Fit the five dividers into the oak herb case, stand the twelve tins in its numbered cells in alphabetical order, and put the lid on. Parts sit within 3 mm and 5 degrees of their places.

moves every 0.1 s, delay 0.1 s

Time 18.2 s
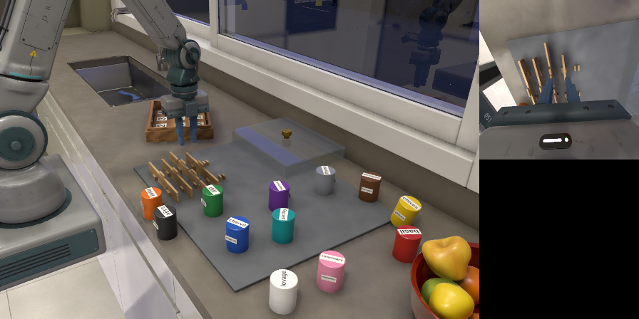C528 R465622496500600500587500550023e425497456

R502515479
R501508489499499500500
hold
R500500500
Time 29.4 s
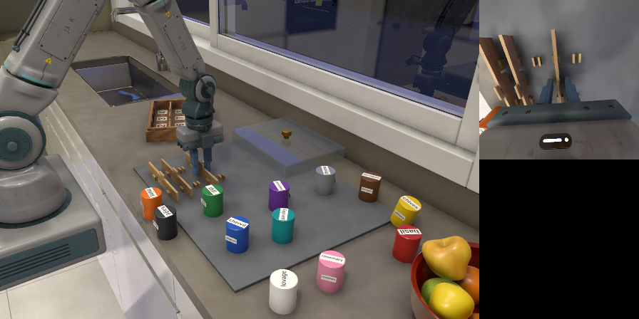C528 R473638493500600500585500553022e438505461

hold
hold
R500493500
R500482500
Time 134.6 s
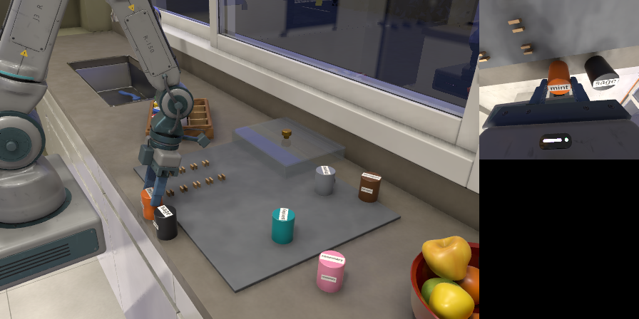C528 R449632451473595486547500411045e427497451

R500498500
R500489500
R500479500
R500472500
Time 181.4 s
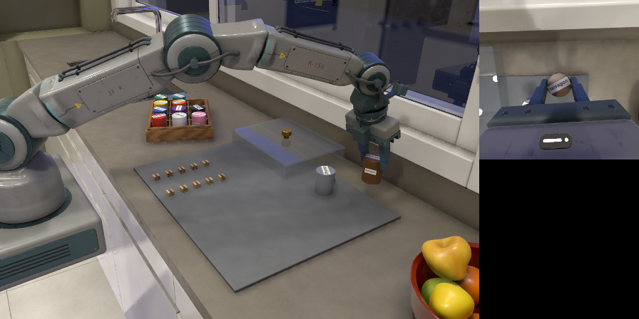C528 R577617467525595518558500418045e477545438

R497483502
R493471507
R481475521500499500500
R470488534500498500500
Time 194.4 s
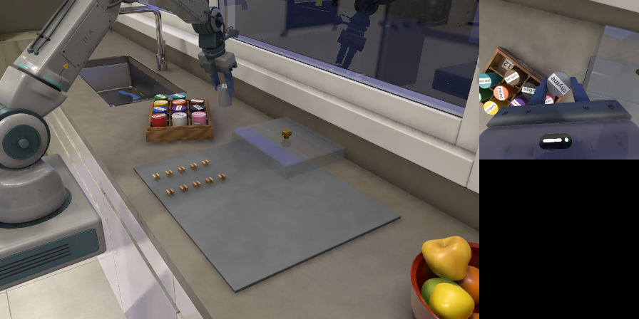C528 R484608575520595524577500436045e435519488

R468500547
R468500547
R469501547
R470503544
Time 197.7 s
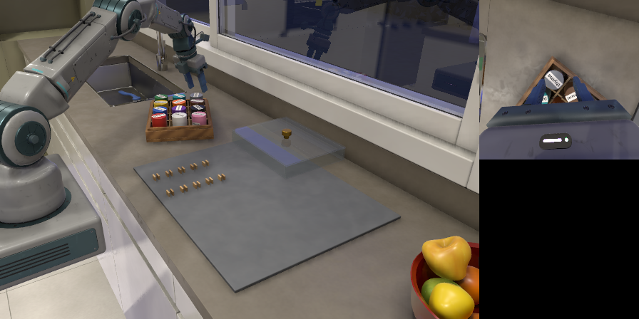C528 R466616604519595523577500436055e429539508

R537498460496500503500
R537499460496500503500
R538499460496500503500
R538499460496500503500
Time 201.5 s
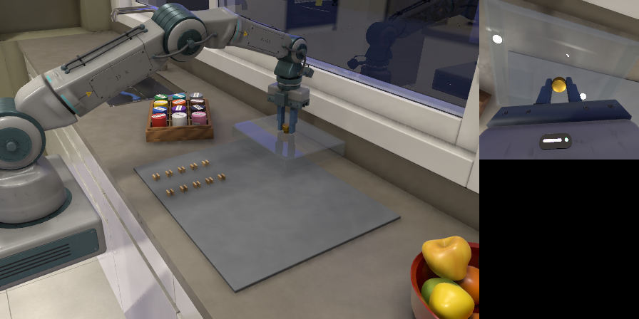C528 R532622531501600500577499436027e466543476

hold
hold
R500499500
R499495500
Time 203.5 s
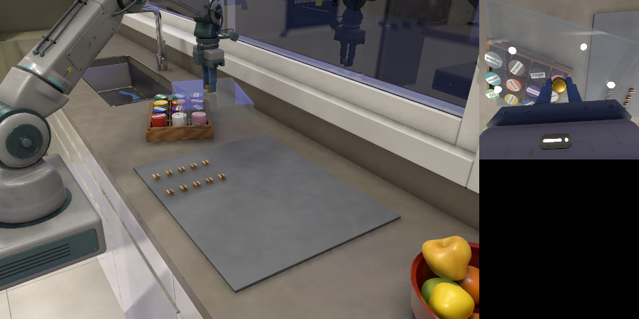C528 R470606570500600500553500415027e433524494

R454503528500506500500
R458505526500505500500e484508516
R468506520500504500500
R477506513501503500500
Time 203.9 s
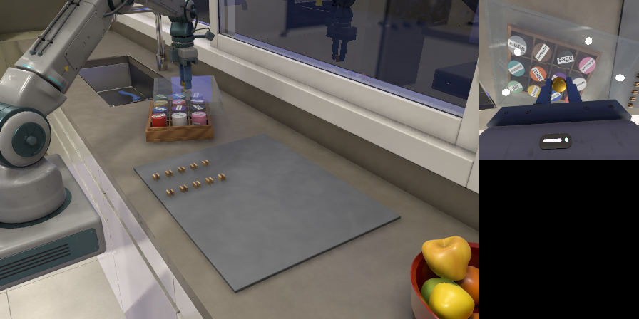C528 R452608582501600500546500411027e426527501

R488502507
hold
hold
hold
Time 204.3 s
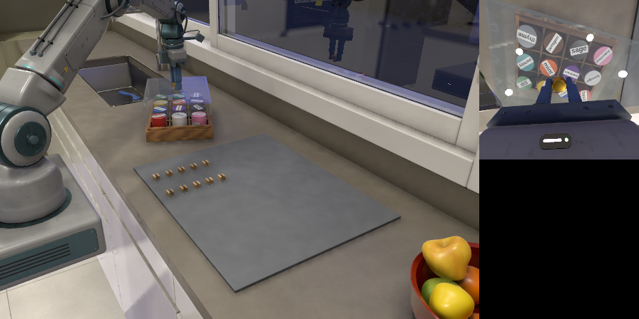C528 R447610585501600501544501410027e424527503

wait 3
R500498499
hold
hold
R501507499500501500500
R501516499
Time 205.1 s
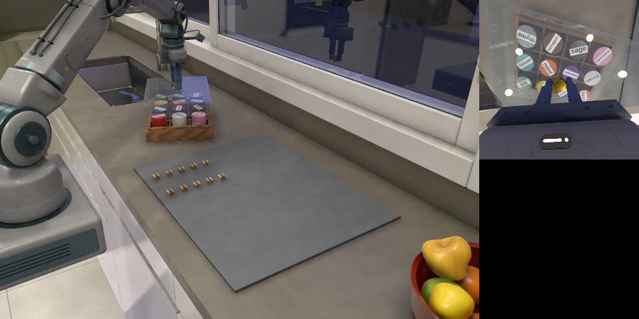C528 R447610585501600501544501410027e424527503

R500519499
R500515499
R499507499
R500501499
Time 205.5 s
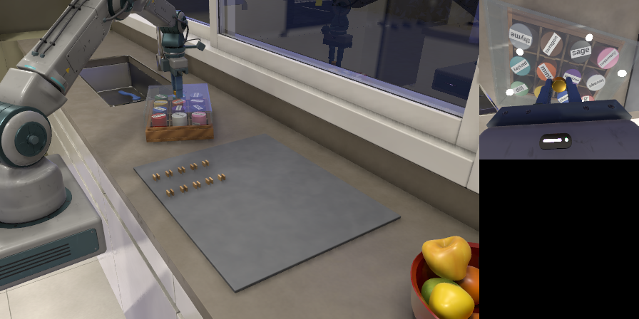C528 R448618585501600501543501410027e425530504

hold
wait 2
R500500500
R500502500
R500505499
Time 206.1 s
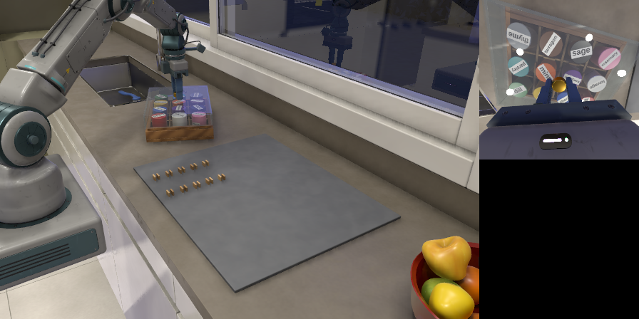C528 R448619585501600501543501410027e425530504

R500506499
R500505499
hold
hold
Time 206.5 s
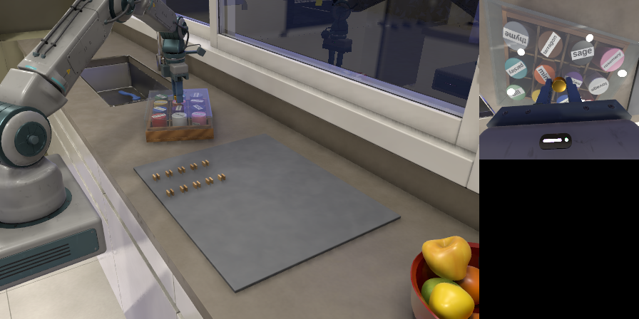C528 R448621585501600500543500410027e425531505

R500499500
hold
R500500500500500500528
hold
hold
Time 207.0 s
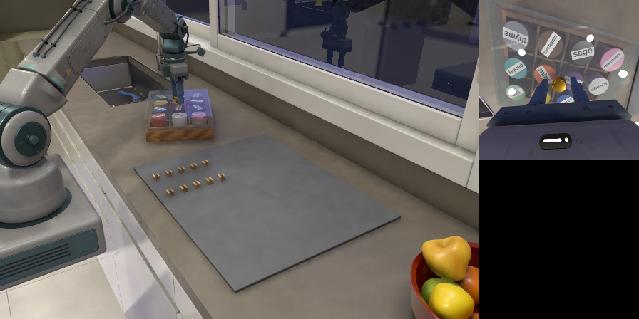C528 R448621585501600500543500410055e425531505

hold
R500497499
R500483499
R499467496500500500518
R494458484
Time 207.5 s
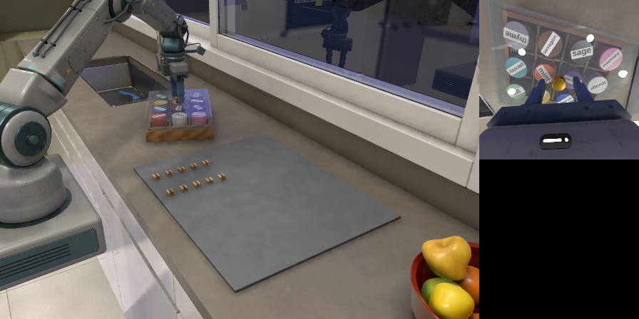C528 R448616584501600500543500410056e424528503

R489459471500500501526
R485465461
R485471457500500500514
R487477461
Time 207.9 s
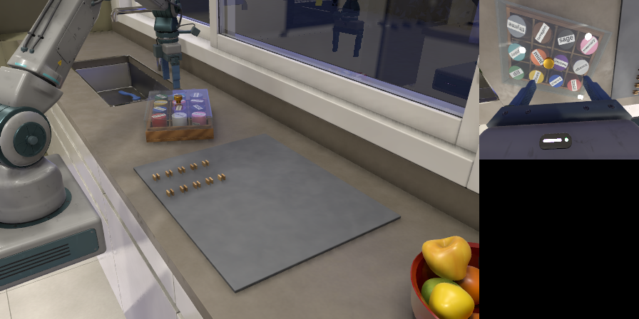C528 R443600572501600501543501410108e419511489

R489481469
R494490483
R498497494
hold
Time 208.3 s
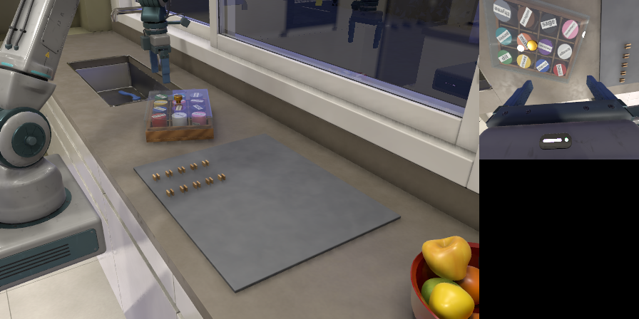C528 R439594561501600501543501410110e416505481

hold
hold
hold
hold
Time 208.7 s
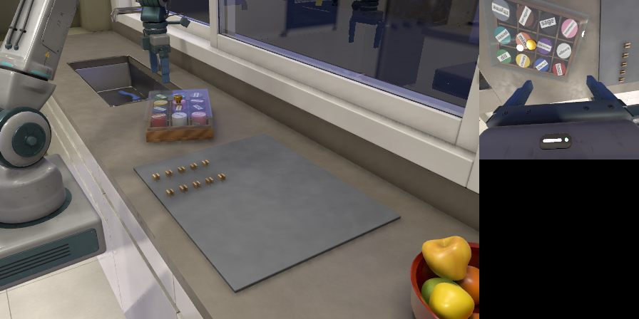C528 R439594561501600501543500410110e416505481

hold
hold
hold
hold
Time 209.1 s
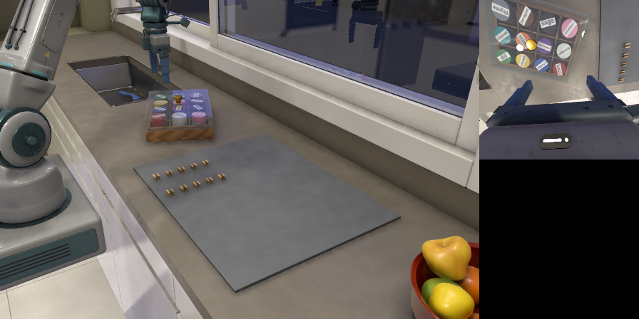C528 R439594561501600501543500410110e416505481

hold
hold
hold
hold
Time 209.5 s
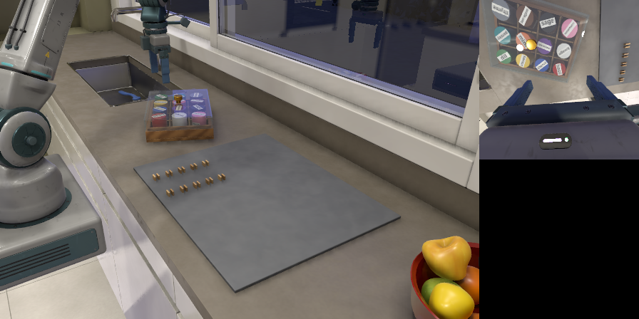C528 R439594561501600501543500410110e416505481

done
